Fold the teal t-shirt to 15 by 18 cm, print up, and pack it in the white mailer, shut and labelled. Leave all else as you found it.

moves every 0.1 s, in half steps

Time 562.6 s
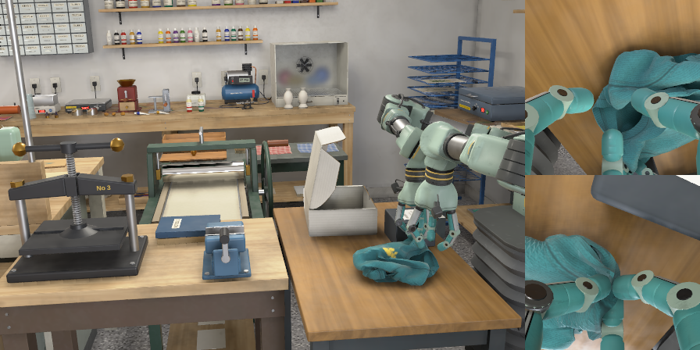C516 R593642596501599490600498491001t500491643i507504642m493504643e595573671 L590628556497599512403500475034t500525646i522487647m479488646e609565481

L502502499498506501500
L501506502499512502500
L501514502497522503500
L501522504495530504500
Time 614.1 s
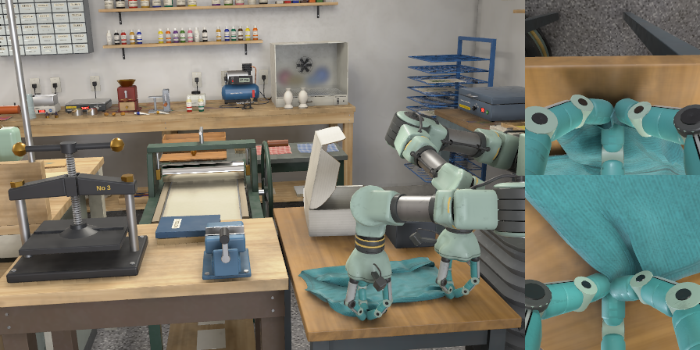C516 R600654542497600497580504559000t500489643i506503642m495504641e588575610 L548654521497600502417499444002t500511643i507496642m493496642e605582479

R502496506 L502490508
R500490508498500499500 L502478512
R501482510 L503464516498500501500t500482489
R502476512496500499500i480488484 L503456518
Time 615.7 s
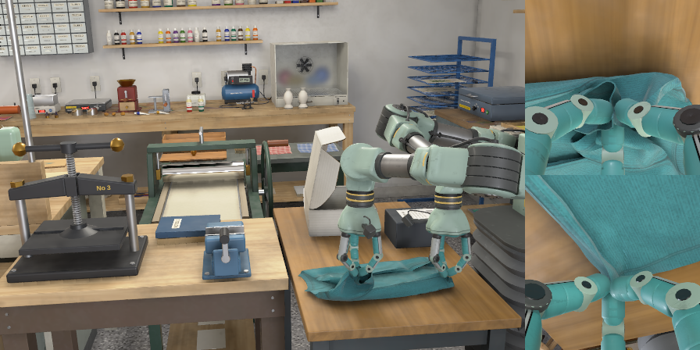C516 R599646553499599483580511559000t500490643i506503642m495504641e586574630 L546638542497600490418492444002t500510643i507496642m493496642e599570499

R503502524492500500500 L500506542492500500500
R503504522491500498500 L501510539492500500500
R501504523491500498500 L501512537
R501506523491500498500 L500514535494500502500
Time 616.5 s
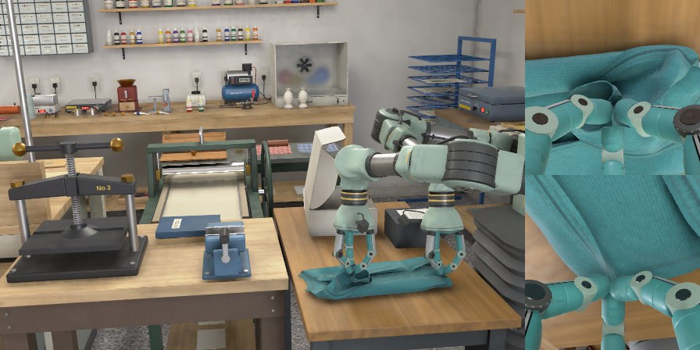C516 R599648560500596473580516557000t500490643i506503642m495504641e585579643 L546643554497598482418487444002t500510643i507496642m493496642e595572514

R503510518492500500500 L501520523494500500500
R502510514494500500500 L501518518
R503508510496500499500 L502512514496500499500
L502506508
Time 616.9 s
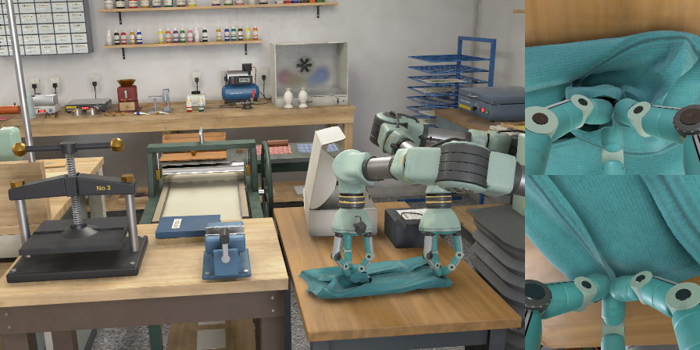C516 R599650563500595469580518557000t500490643i506503642m495504641e585582648 L545647558498598479418486445002t500510643i507496642m493496642e594575519

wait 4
L502498499
hold
R501498498
hold
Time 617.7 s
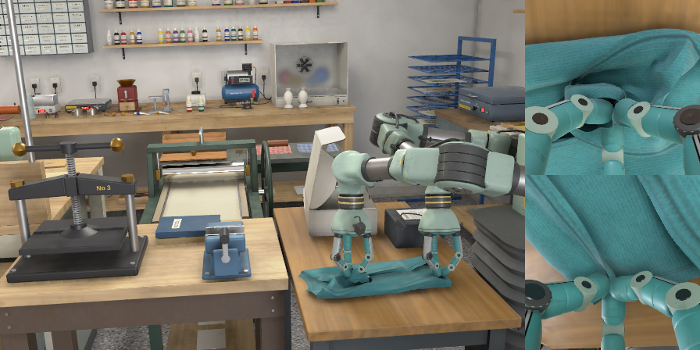C516 R599651563500595469580518557000t500490643i506503642m495504641e585582648 L545647558498597478418485445002t500510643i507496643m493496642e594575520

hold
hold
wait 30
R504498505498500501500 L501496504
R503496511 L500496508498500501500
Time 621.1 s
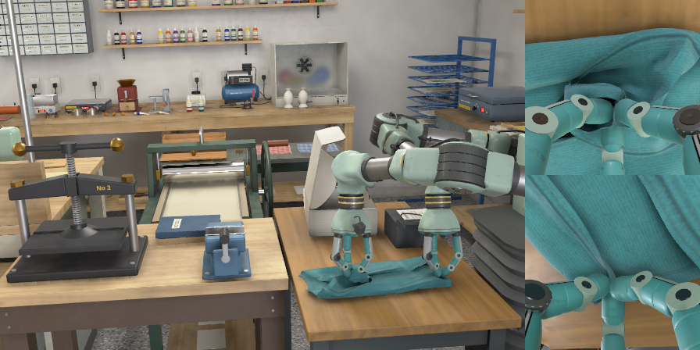C516 R599651563500595469580519557000t500490643i506503642m495504641e585582648 L545647558498597478418485445002t500510643i508496643m493496642e594575521

R505496517496500501500 L498496513496500501500
R504496520496500501500 L496496516t500483490i478512483m521512484
R503498516t500512493i486492490m512492491 L498496513t500489494i485508489m515508490
R503498510t500499500i501500500m498500500 L501496510t500501500i499500499m501500500
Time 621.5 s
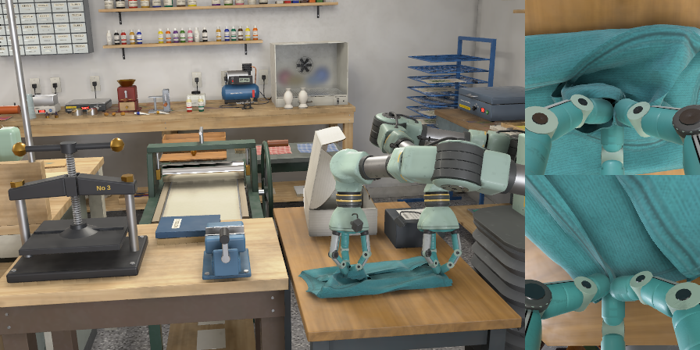C516 R599650566499594467580520556000t500489643i506503642m495504641e586583652 L544647561497597476418484445002t500510643i508496643m493496642e594575524

R502496506t500489503i512507505m487507505 L502496506t500512503i511493503m488493504
R501496504t500489503i513508505m486507505 L502496508t500511504i511493504m488494505
R501494504t500487503i514509504m485508504 L502494508t500515503i515491504m484491504
R502492506t500494501i508505501m492504501 L502492508t500508501i509495502m491495502
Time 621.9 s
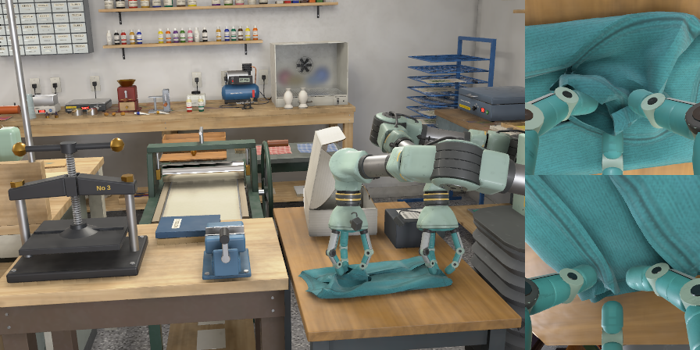C516 R599650567500594467580520556030t500476647i519512647m480511646e586583654 L544646562497597476418484445033t500525647i521488647m479488647e593575526

R502490506i504502500 L504488505i505497500m496497500
R502486506m499501500 L503484503t500500499i500500499m500500499
R502478508 L504474501t500499500i499500500
R501466510502500499500 L506462498502504501500
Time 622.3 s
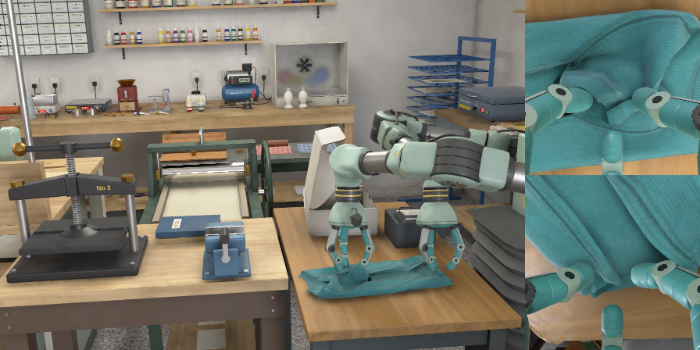C516 R599648568500594467580520556034t500475647i522513646m478513646e586581655 L544644563497597476418484445036t500526647i523487647m477487646e594574527

R502452514504502501500 L509444495506508500500
R503442516506502500500 L512434492510512499500
R503442516508502500500 L514434490512514498500
R501446518508502500500 L517444488512514498500t500498500i498501500m502501501
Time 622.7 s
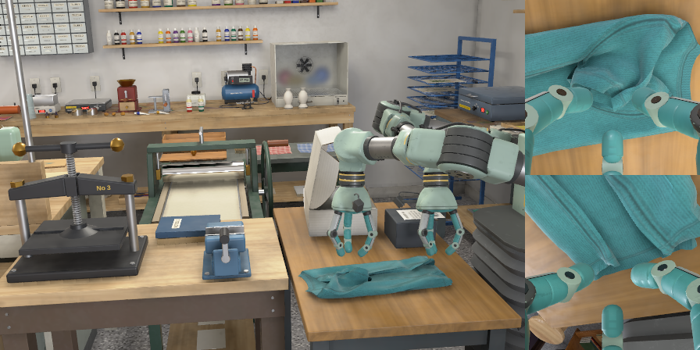C516 R599639571499595470581518556034t500475647i522513646m478513646e588575657 L546633562496598482414487450036t500526647i522487647m478487646e596568522

R501458518t500504499i495497499m504498499 L522460489510516499500t500495499i494504498m505503499
R501466518506502500500t500501500i499499500m501499500 L528472489510520497500t500499500i499501500m501501500
R502472520506502498500t500504498i495497498m505497498 L536480489508524500500
R502474520506502500500t500499501i501501501m499500501 L546482486508528500500
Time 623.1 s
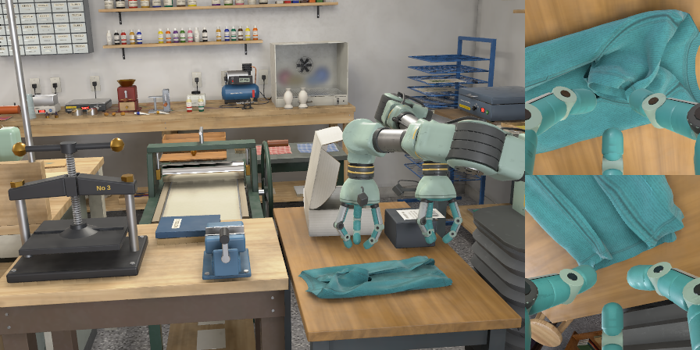C516 R599633575499596473582516556027t500478646i518510645m481511645e591570659 L550629561495599488409490461031t500524647i520488647m479488646e598564515

R502476520506502500500i502501501 L555484481508530500500
R502476520506502500500t500498501 L563482481510532499500
R502476520506502500500 L571484479510534499500
R503478522506502500500 L575486479510534499500
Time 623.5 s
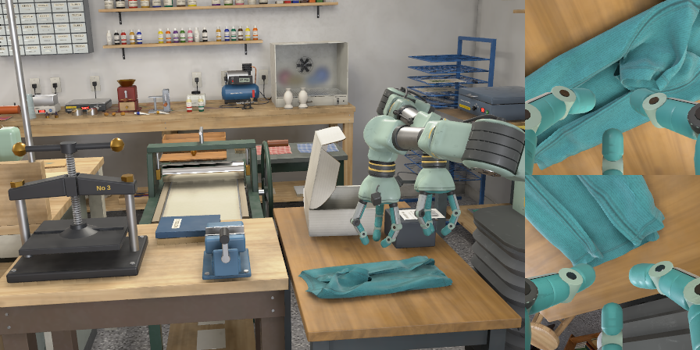C516 R598629579499597477582514555031t500476647i521512647m480511647e593566661 L561626558493600495403492479032t500524647i521488647m479488646e602561503

R503480522506504500500 L579488478510536499500
R503480522508504500500 L579488478510536499500
R503482522 L581488478510536499500
R502482520506502500500 L582488480510534499500
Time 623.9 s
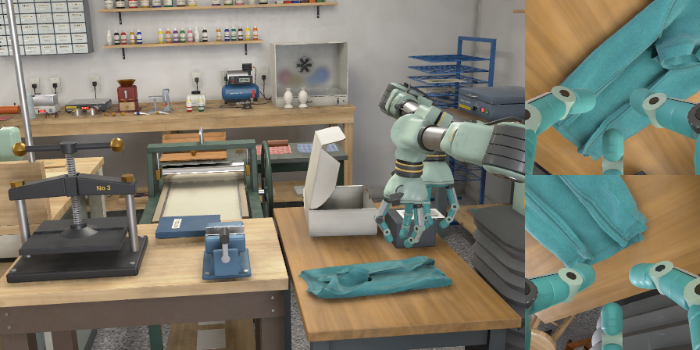C516 R598626583498598481583512554031t500476647i521512647m479511647e595563663 L574625555492600502400492500032t500524647i521488647m479488646e606561491

R502484520506502500500 L580490480510532499500
R503486518 L574492482510532499500
R503488516504502499500 L568492482510530499500
R502490514504502499500 L562494483508526500500
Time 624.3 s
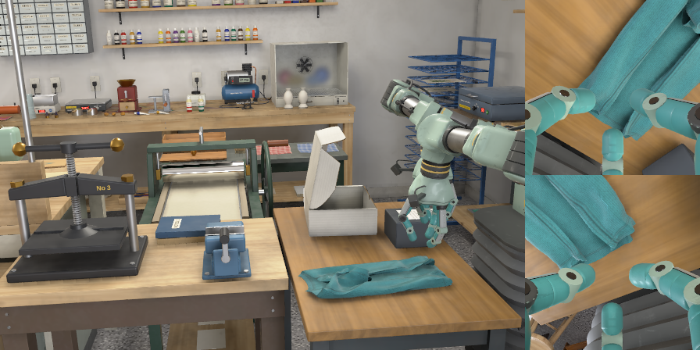C516 R599624586498599483584510554031t500476647i521512647m479511647e596561665 L587624552493599510402492518032t500524647i521488647m479488646e611562480

R502490512 L554494486506522500500
R502492512504500501500 L547494490506518498500
L536496493504514499500
R502496506 L524496497
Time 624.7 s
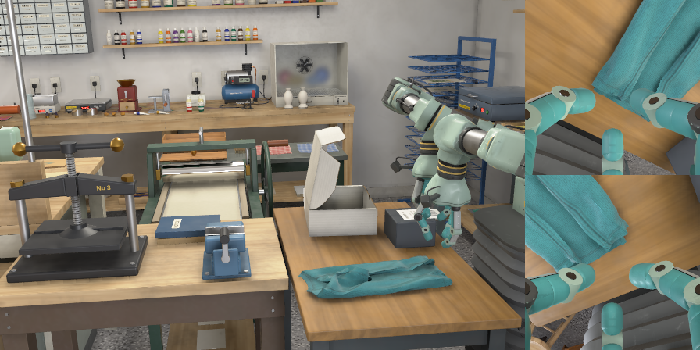C516 R598623587498599486584509554031t500476647i521512647m479511647e597560666 L594623550494599513404491528032t500524647i521488647m479488646e615563475

L514498498502506499500
hold
hold
hold
R502504499 L504506505498500501500
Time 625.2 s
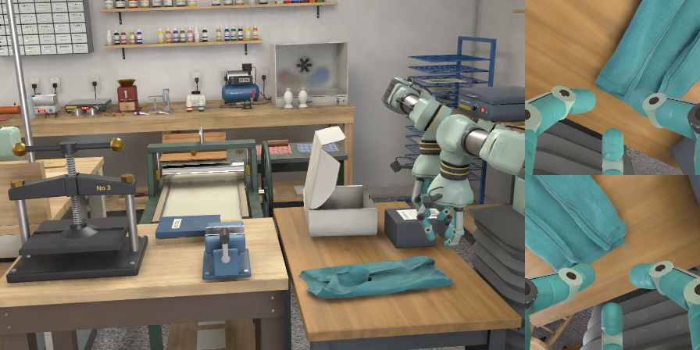C516 R598623588498599486584509554031t500476647i521512647m479511647e597560666 L595623550495599514405491529032t500524647i521488647m479488646e615563474

R503514497e496504493 L507514510498502499500
R502528493502498499500 L512530517498506499500
R501540489504498499500 L516540524498508499500
R500550487504496499500 L519552528496510499500
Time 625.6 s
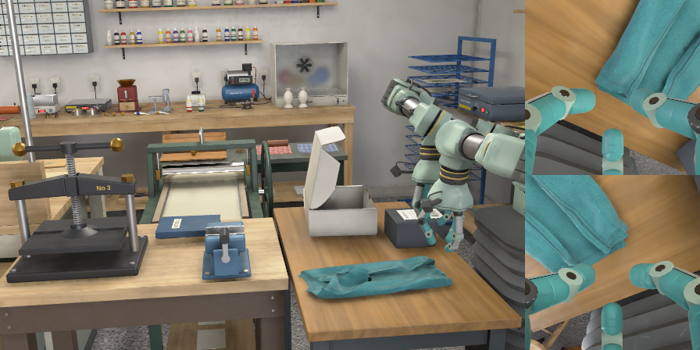C516 R598627587499599487584509554031t500476647i521512647m479511647e596561664 L596627552496599513406492532032t500524647i521488647m479488646e613565476

R500556487504496499500 L519556530496512499500
R501556489 L517554528496512499500
R502552491502498499500 L516550524498510499500
R502544493502500499500 L512544517
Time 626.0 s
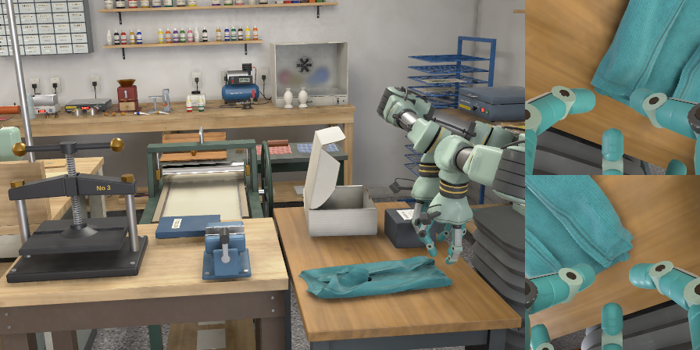C516 R598637585500599488583507556031t500476647i521512647m479511647e592567660 L599637557498599511408494538032t500524647i521488647m479488646e607569482

R503540495 L510542512499504498500
R503538495502500499500 L507538508499504498500
R501536496 L506538505
R501534496 L506534505500504500500
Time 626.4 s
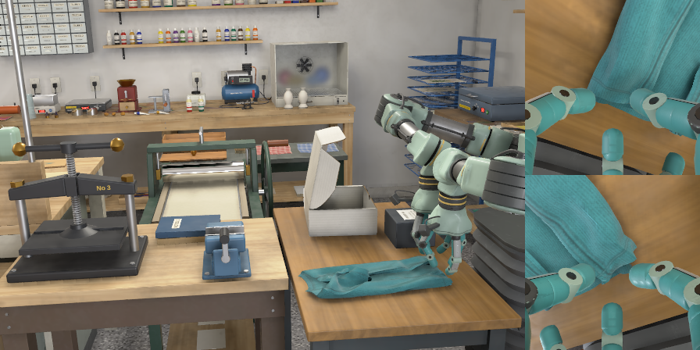C516 R598644584500599490583506556031t500476647i521512647m479511647e590571658 L600645559499599510409495540032t500524647i521488647m479488646e604574484

R501530498 L506530505
R501522498500500500500 L504522505498504501500
R502514499 L503514503
R502508499 L502506501
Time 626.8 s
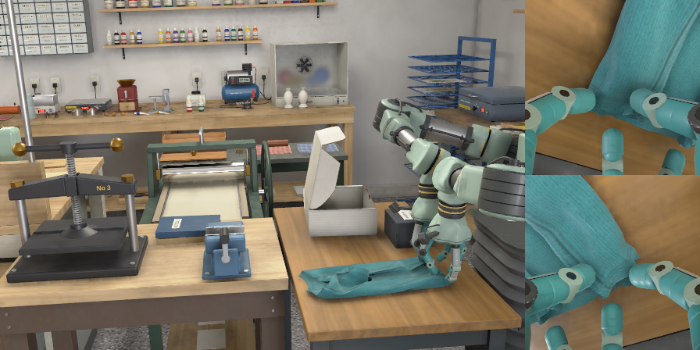C516 R598649583500599490583505556031t500476647i521512647m479511647e589574657 L600649559499600509410495542032t500524647i521488647m479488646e603577486

hold
hold
L502498499
hold
hold
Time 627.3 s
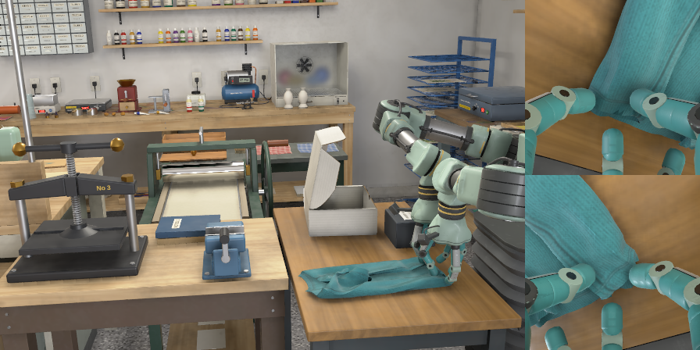C516 R598650583500599490583505556031t500476647i521512647m479511647e588575657 L600650559499600509410495542032t500524647i521488647m479488646e603577486

hold
R502500499 L502500501
R502502499 L502502501
R502504499 L502504501
R502504499
R502504499 L502504501
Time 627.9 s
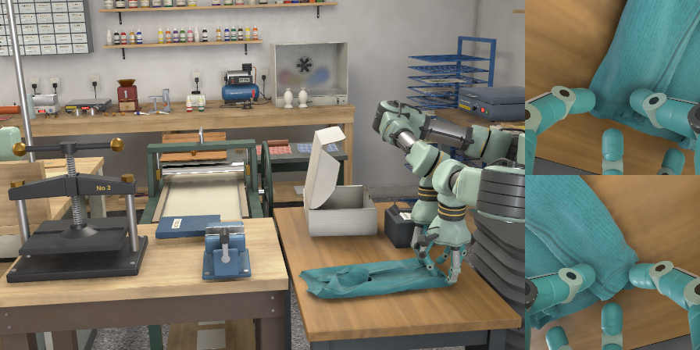C516 R598651583500599490583505556031t500476647i521512647m479511647e588575656 L601651559499600509410495542032t500524647i521488647m479488646e602577486

R502506499 L502504501
R502506499 L501504502
R500506500t500501500i499500500m501500500 L500502500t500499500i499500500
R500504500t500506498i492496497m508496497 L498504501t500493497i491505496m509505496
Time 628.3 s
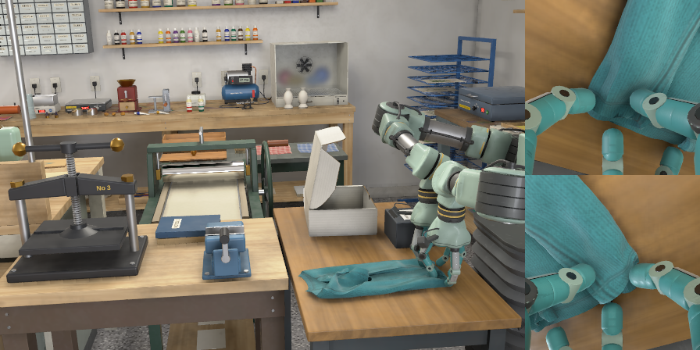C516 R598652583500599490583505556031t500476647i520512647m480511647e588576656 L600652560499600509410495542032t500524647i521488647m479488646e602578486

R499504498t500513495i484491493m516491493 L500504500t500485494i482511491m518510492
R499504498t500520490i476486485m524486485 L501504502t500479489i474515483m526515484
R499504498t500521489i476486483m524486483 L501504502t500481490i477514484m523513484
R499504498t500515492i482490487m519490487 L501504502t500485492i480511486
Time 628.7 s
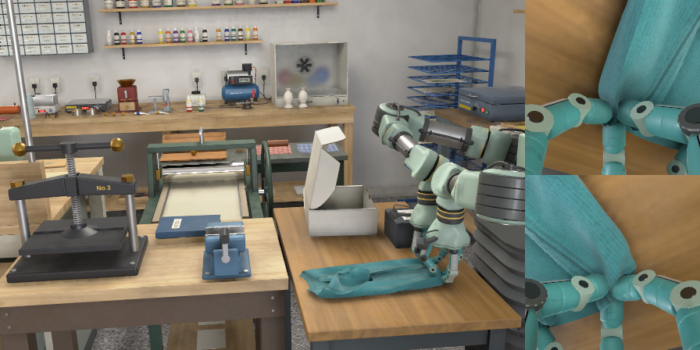C516 R597653583500599490583505556002t500489642i507504640m493504641e588577656 L600653560499600509410495542003t500511642i509496641m492497640e602579486

R499506498 L499504502m518509487
R499506498t500515492i481489487m519489487 Lt500485492
R498506501t500516491m519489486 L498502501i479511486m519510487
R498504501
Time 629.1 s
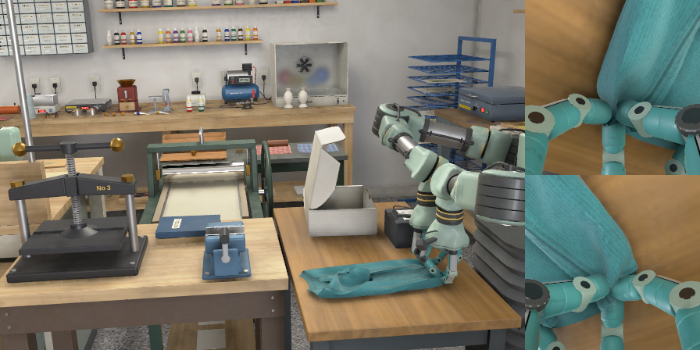C516 R597653582500599490583506556002t500489642i507504641m493504641e587577655 L600653560499600509410495542003t500510642i508496642m492497641e602579486

R496504499i480488486m520488485 L498502501t500485491i479512485
L496502501t500484491i478512484m520510486
R496504499i480488485
Lm520510485
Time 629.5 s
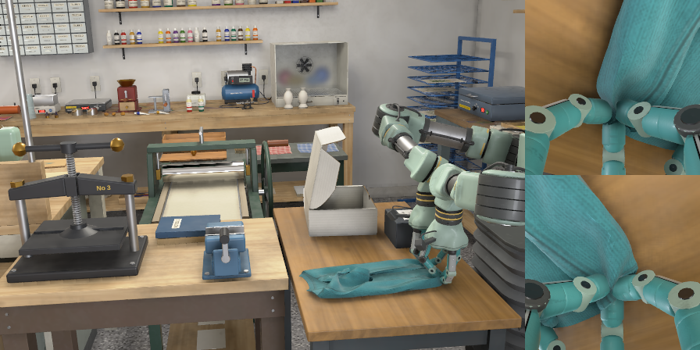C516 R596653582500599490583506556002t500489642i507504641m493504641e587577655 L599653560499600509410495542003t500510643i508496642m492497642e602579486

hold
L500504500m521511485
hold
L500502500t500484490
R500502500
Li477513483
R500504500
Rt500517490 Lt500483490
Lm521511484
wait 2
R498498501 L500498500
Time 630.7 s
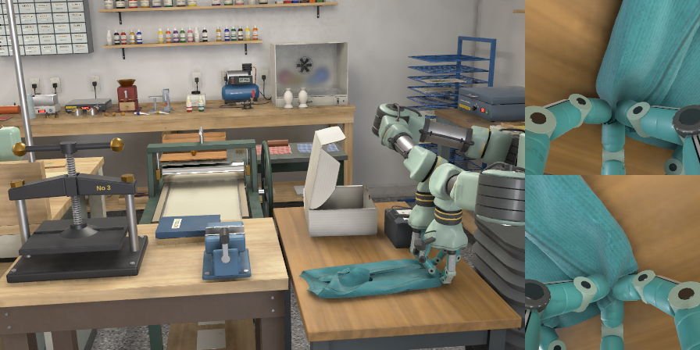C516 R596653582500599490583506556002t500489643i507504641m493504641e587577655 L599653560499600509410495542002t500510643i508496642m493497642e602579486

R496492501 L498492501
R494480500501500498500m521488485 L494480500502500499500
R492470500 L491470498
R489460499m521488484 L489462497
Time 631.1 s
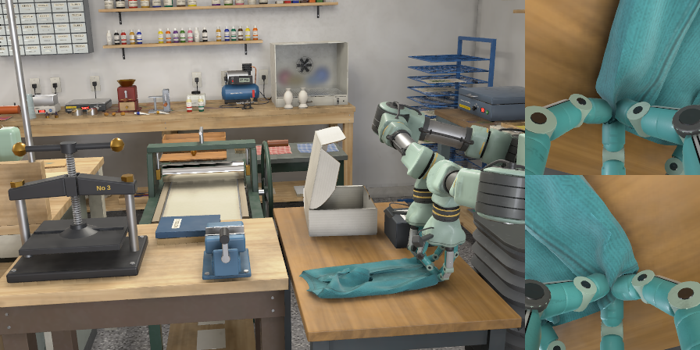C516 R595650582501600490583504556002t500489643i507504642m493504642e588576655 L597650560500599510410495542002t500510643i508496643m493497642e602578486

R489458497 L488460495
R482458497 L484460496
R479458498 L480460496
R472456496 L472458496
